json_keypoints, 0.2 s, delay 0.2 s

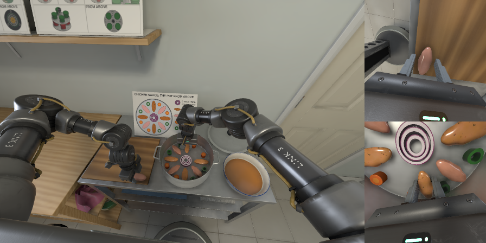R 561 24 22, 0 0 -100, -1 100 0, 32. L 361 269 37, -1 0 -100, 100 -5 -1, 48. Base. Camera 133 9 670, 71 7 -70, 10 -99 0
{"right": {"points": [561.3, 24.5, 142.2, 561.6, -1.8, 22.3, 561.0, 50.4, 22.2]}, "left": {"points": [362.2, 269.4, 156.6, 395.4, 267.7, 36.4, 327.1, 271.0, 36.9]}, "base": [0.0, 0.0, 0.000]}

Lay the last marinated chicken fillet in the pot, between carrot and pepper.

{"right": {"points": [561.7, 23.7, 139.0, 562.4, -10.1, 19.0, 561.0, 57.1, 18.9]}, "left": {"points": [362.1, 268.5, 151.8, 385.0, 267.1, 31.6, 337.7, 269.5, 31.9]}}
